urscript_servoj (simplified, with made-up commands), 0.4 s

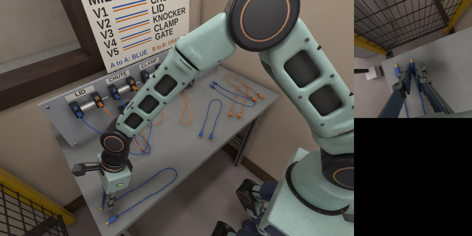R joints -14 42 26 100 -2 24 -41, 487 390 840, 11 39 -91, 96 -28 0, 12. Torso joints 303. Camera 179 384 1420, 46 -51 -72, -77 -64 -4
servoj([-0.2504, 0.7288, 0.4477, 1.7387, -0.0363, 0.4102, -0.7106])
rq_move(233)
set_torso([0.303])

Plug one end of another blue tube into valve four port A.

servoj([-0.2630, 0.5058, 0.4085, 1.7596, 0.0227, 0.5522, -0.5443])
rq_move(255)
